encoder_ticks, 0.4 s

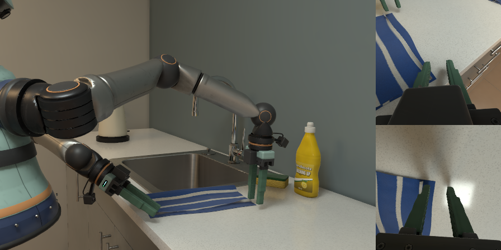R joints 109 16 120 71 60 68 -26, 406 -568 938, 1 4 -100, -76 -65 -3, 30. L joints 75 -19 -107 92 25 -35 66, 231 -337 939, 9 -85 -52, -99 -13 5, 28. Torso joints 368. Camera -531 -649 1260, 95 28 -13, 29 -96 2
3287,2225,3411,2856,2730,2819,1754,30,2905,1827,826,3097,2331,1651,2794,28,368

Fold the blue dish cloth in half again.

3352,2153,3366,2989,2733,2825,1818,34,3067,1845,825,3106,2551,1766,2676,35,370
